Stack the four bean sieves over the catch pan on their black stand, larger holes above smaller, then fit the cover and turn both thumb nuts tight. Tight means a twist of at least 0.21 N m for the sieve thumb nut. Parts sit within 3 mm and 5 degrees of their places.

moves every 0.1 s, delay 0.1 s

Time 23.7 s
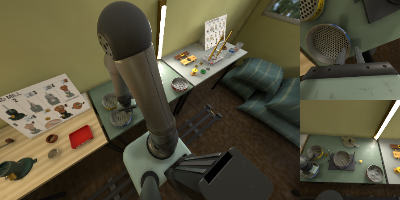C557 R461664331497600500597503524026e486524302

R500518501
R500522501
R501522501
R501517501
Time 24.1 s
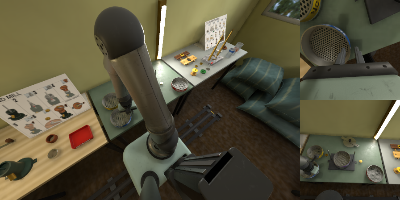C557 R461671331497600500597503524026e479529310

R500511501
hold
hold
R500500500
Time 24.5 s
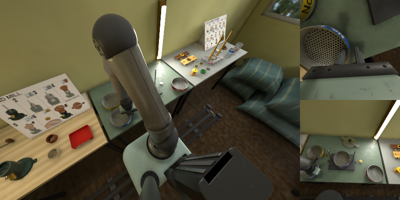C557 R461675332497600500597503524026e477531312

R500500500500500500474
hold
hold
hold
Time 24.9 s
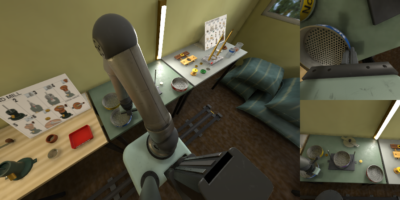C557 R461675332497600500597503524002e477531312

hold
hold
R500491499
R501480499500502500500
R506466498500506500500
